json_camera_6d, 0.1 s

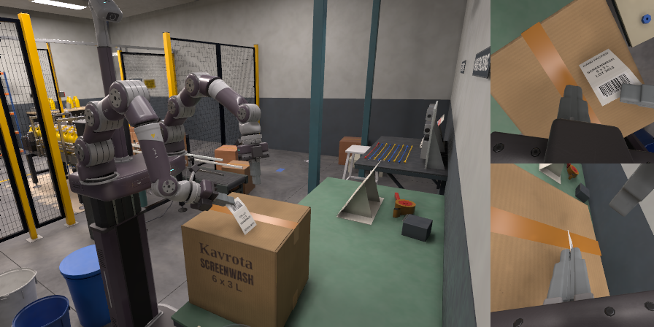R -51 125 947, 81 27 52, 56 -63 -54, 0. L 38 57 965, 12 99 5, -94 13 -31, 0. Base. Camera 806, -3 -96 -29
{"right": {"position": [-0.051, 0.125, 0.947], "rotation": [-0.183, -0.730, 0.659, 0.556, -0.629, -0.543], "gripper": 0.000}, "left": {"position": [0.038, 0.057, 0.965], "rotation": [0.311, 0.015, -0.950, -0.943, 0.131, -0.307], "gripper": 0.000}, "base": [0.000, 0.000, 0.000]}

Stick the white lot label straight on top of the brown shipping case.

{"right": {"position": [-0.050, 0.126, 0.946], "rotation": [-0.183, -0.730, 0.658, 0.557, -0.629, -0.543], "gripper": 0.000}, "left": {"position": [0.039, 0.058, 0.965], "rotation": [0.312, 0.014, -0.950, -0.943, 0.131, -0.307], "gripper": 0.000}, "base": [0.000, 0.000, 0.000]}
